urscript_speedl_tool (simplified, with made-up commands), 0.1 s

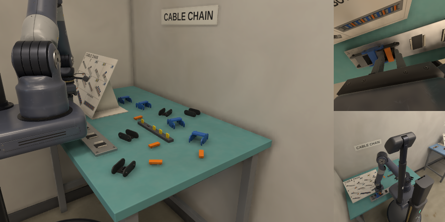R -443 365 1057, 0 100 0, 59 0 -81, 31. Base. Camera 414, 0 33 94, 100 -1 0

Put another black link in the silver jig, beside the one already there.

speedl(in_tool([0.001, -0.001, -0.050, 0.00, 0.00, 0.00]), a=5)
rq_move(183)
set_base([0.000, 0.000, 0.00])
